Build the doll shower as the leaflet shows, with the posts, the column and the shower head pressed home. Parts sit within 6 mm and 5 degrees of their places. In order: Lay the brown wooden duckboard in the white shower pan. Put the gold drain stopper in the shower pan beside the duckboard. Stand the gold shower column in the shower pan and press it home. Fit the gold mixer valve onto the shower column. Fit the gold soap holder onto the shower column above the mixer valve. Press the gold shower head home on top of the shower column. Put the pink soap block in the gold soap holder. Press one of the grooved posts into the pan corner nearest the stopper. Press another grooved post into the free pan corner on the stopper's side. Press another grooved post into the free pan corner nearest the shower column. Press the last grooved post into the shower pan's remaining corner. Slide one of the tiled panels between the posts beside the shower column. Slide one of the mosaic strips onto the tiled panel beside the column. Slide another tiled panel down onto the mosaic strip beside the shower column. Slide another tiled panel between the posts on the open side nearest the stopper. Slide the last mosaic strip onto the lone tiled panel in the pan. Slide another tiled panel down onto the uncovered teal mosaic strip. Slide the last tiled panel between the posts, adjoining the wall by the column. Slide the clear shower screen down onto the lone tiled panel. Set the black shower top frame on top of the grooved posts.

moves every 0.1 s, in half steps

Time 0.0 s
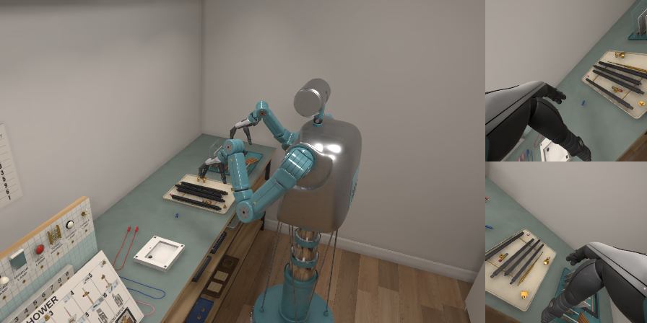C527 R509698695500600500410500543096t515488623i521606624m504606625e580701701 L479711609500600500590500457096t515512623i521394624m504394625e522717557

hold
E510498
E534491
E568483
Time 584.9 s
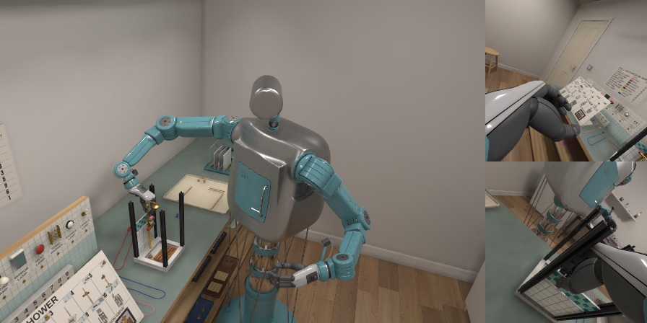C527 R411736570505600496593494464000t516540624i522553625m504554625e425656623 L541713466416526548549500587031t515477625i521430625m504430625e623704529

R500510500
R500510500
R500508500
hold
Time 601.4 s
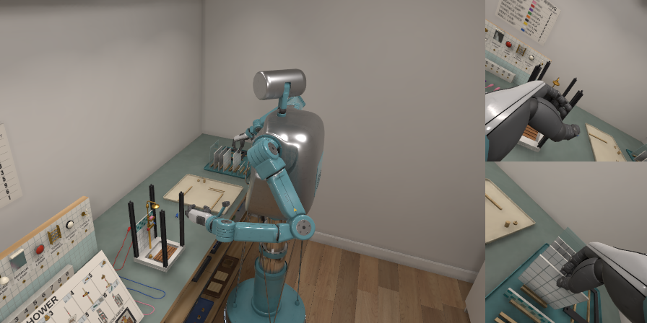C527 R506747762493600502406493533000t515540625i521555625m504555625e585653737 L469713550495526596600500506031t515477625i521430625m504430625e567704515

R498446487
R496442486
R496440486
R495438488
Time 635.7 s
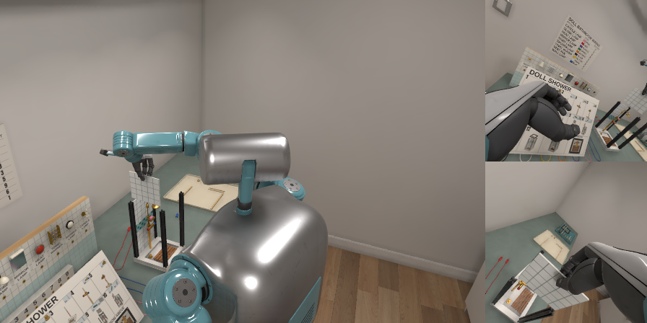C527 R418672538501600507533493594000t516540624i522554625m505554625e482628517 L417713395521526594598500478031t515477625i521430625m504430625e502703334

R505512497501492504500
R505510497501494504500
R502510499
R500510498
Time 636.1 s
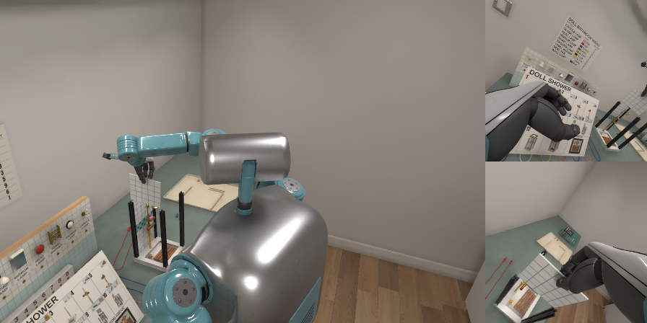C527 R419674537498600509529492595000t515540625i522554625m504554626e485629521 L417713395521526594598500478031t515477625i521430625m504430625e502703334

R500508500
R500508500
R500506500
R500504500
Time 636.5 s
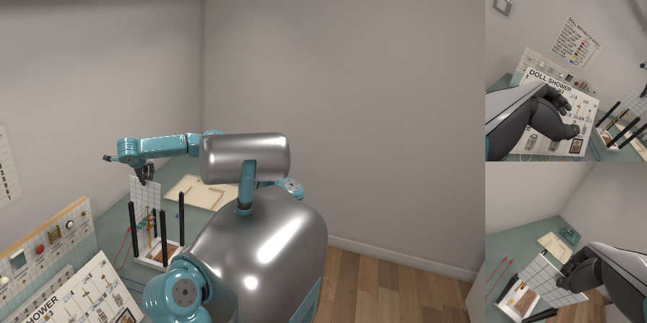C527 R419676537498600509529492595000t515540625i522554625m504554626e484630521 L417713395521526594598500478031t515477625i521430625m504430625e502703334

hold
hold
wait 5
R500498500
R500496500
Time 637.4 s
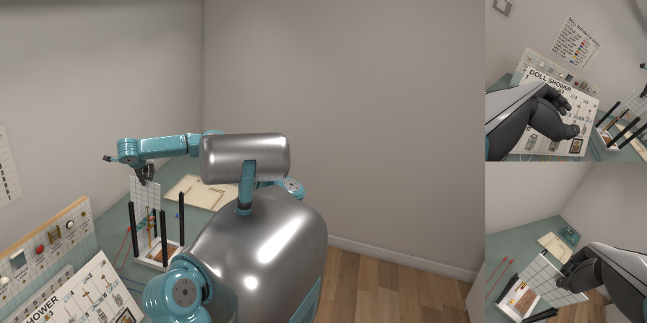C527 R419676537498600509529492595000t515540625i522554625m504554626e484630521 L417713395521526594598500478031t515477625i521430625m504430625e502703334

R500498500498500500500
R500500502497502497500
R500502502497504497500
hold
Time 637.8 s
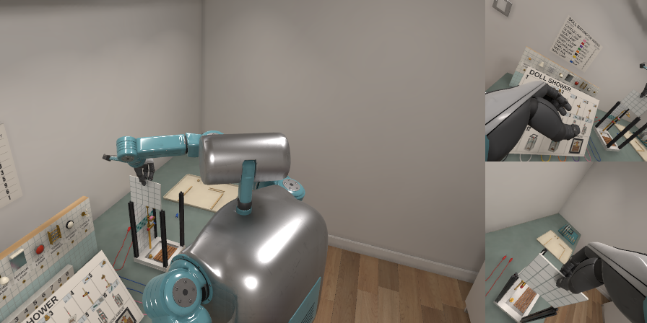C527 R419676537499600507530494595000t515540625i522554625m504554626e484630520 L417713395521526594598500478031t515477625i521430625m504430625e502703334

R500500500498502500500
hold
hold
hold
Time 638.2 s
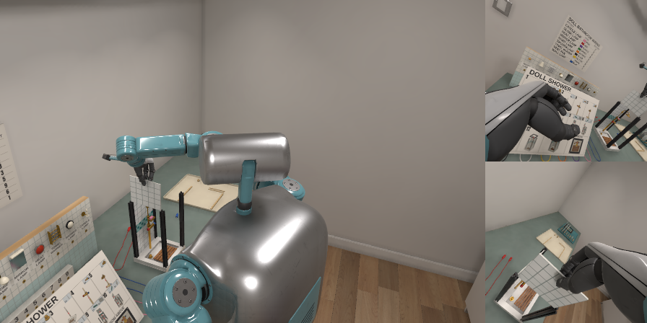C527 R419676537500600506531494595000t515540625i522554625m504554626e484630520 L417713395521526594598500478031t515477625i521430625m504430625e502703334

hold
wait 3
R500500498t502512496m500495497
R500502498
R500504500
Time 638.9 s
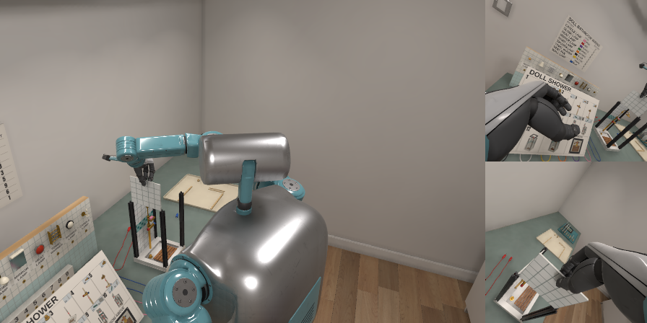C527 R419677537500600506531494595000t516540625i522554625m504553625e484630520 L417713395521526594598500478031t515477625i521430625m504430625e502703334

R500506500
R502508500
R502508500
R500506500
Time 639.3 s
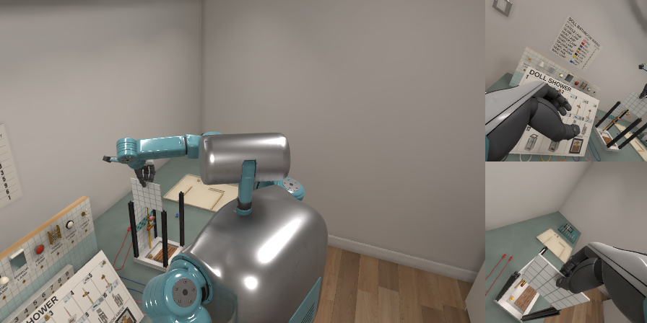C527 R419678537500600506531494595000t516540625i522554625m504553625e484631520 L417713395521526594598500478031t515477625i521430625m504430625e502703334

R500506500
R500506500t501512496m500497499
hold
hold
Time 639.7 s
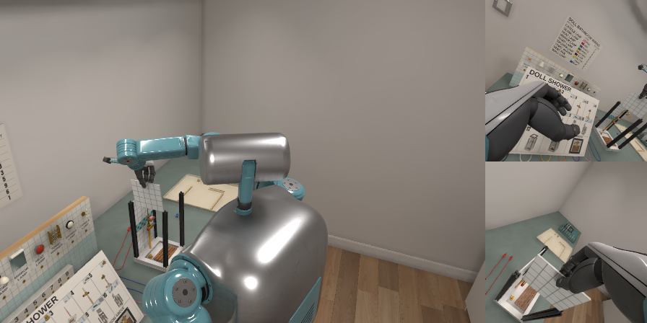C527 R419679537500600506531494595000t516540625i522554625m504553625e484632521 L417713395521526594598500478031t515477625i521430625m504430625e502703334

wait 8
R500500498
R500500498500498502500
R502498499499498504500
R502498500501498504500
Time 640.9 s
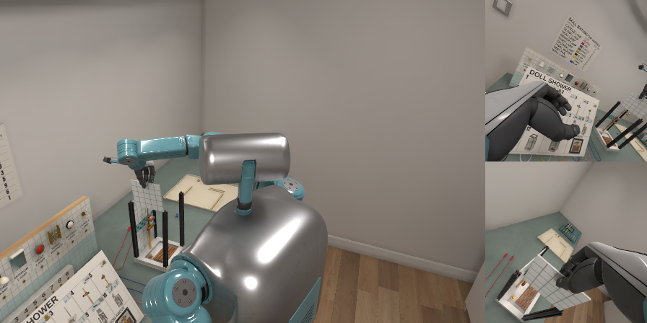C527 R419679537499600506530495595000t516540625i522554625m504553625e484631521 L417713395521526594598500478031t515477625i521430625m504430625e502703334

R502498500501498504500
R502498499501496504500
R502496499499496506500
R502498500499498506500
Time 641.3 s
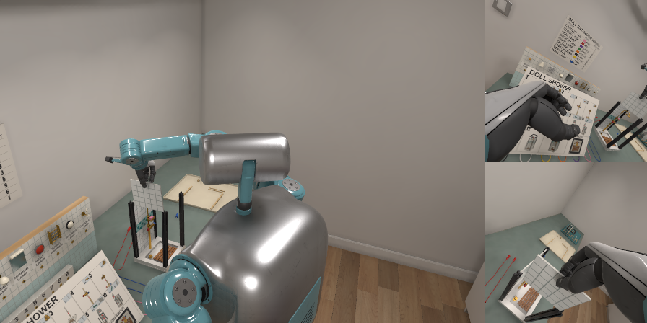C527 R420678537495600506528496596000t516540625i522554625m504553625e486631524 L417713395521526594598500478031t515477625i521430625m504430625e502703334

R502498500499498504500
R502498499501498504500t500512496
R500496500501498504500
R498496501501500504500
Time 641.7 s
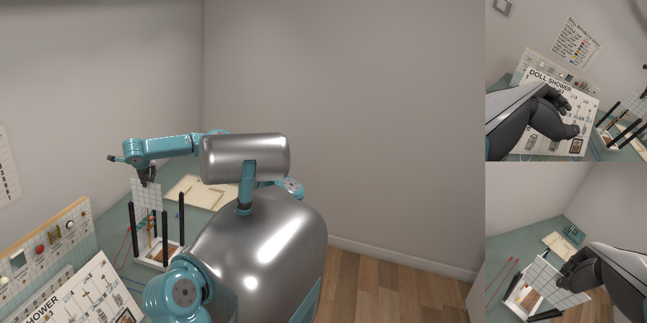C527 R420678537492599506527496596000t516540625i522554625m504553625e488630526 L417713395521526594598500478031t515477625i521430625m504430625e502703334

R498498501501500504500
R498498500501500504500
hold
hold
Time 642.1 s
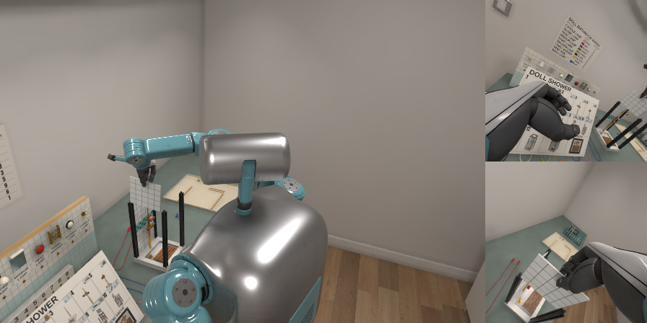C527 R419677537489599507527497596000t515540625i522554625m504554625e488630526 L417713395521526594598500478031t515477625i521430625m504430625e502703334

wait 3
R500498500
R498494500500502498500
R499492498501504496500
R501492496
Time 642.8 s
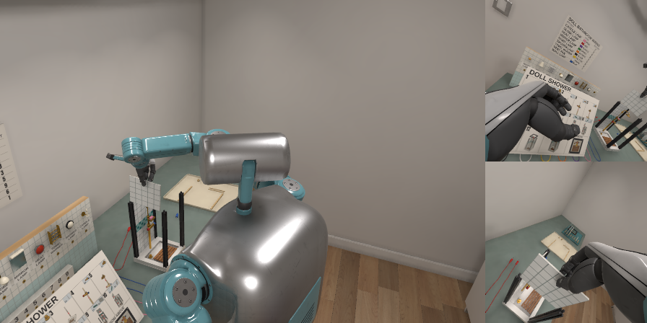C527 R419676536491599507529496596000t515540625i522554625m504554625e487630525 L417713395521526594598500478031t515477625i521430625m504430625e502703334

R503494497500502498500
R507498497
R507500496499500498500
R508502494
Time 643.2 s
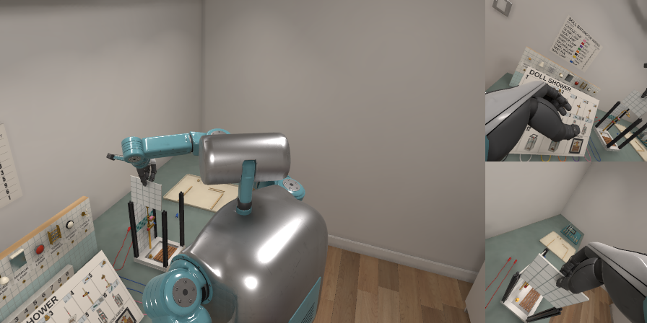C527 R420676536492599507529496596000t515540625i522554625m504554625e488630525 L417713395521526594598500478031t515477625i521430625m504430625e502703334

R505502495
R505500497
hold
hold
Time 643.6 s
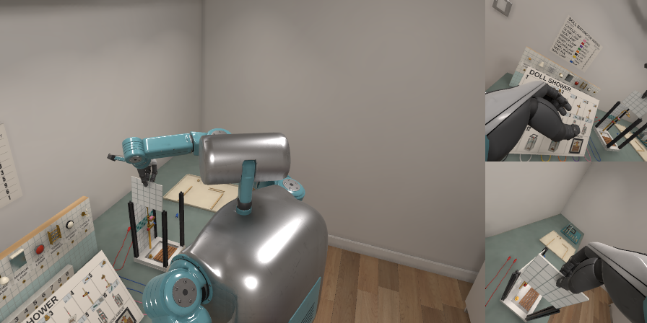C527 R421676535492599507529496596000t515540625i522554625m504554625e488630525 L417713395521526594598500478031t515477625i521430625m504430625e502703334

hold
hold
hold
R502500499500502498500e499492496
R503502497e499486494
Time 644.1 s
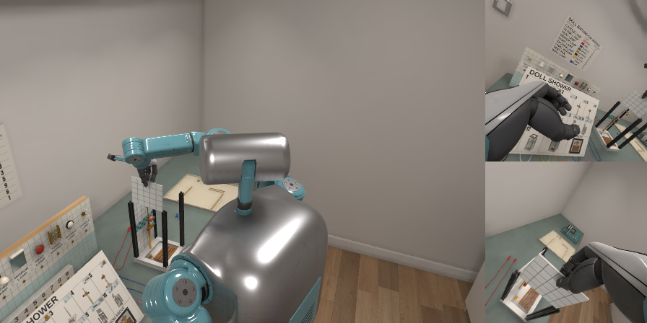C527 R421676535493600507530496595000t515540625i522554625m504554625e488629525 L417713395521526594598500478031t515477625i521430625m504430625e502703334

hold
R500504500e499492496
R498504501
R495504503
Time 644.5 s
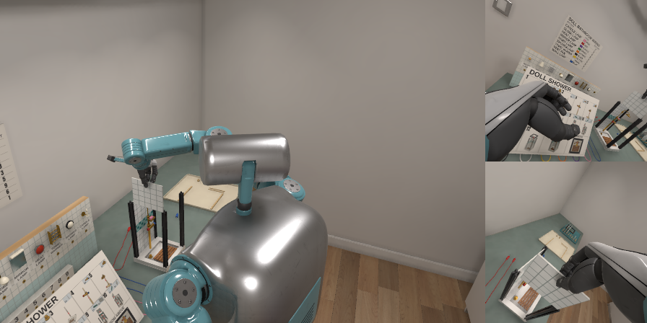C527 R421677535493600507530495595000t515540625i522554625m504554625e488627524 L417713395521526594598500478031t515477625i521430625m504430625e502704334

R493502503
R495502503
R496502501
R494502501
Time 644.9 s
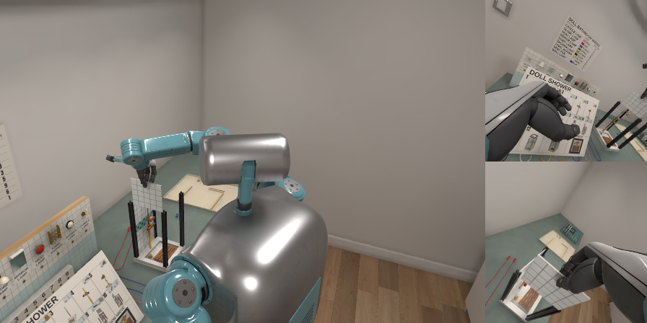C527 R420677535493600507530496595000t515540625i522554625m504554625e487628523 L417713395521526594598500478031t515477625i521430625m504430625e502704334

R493500503
R493500503
R495500503
R498498501
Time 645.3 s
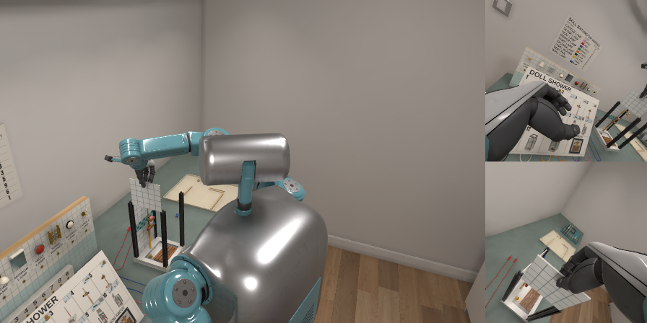C527 R419678536493600507530496595000t515540625i522554625m504554625e486628522 L417713395521526594598500478031t515477625i521430625m504430625e502704334

R500496500
R502496499
R505496497
R504494499
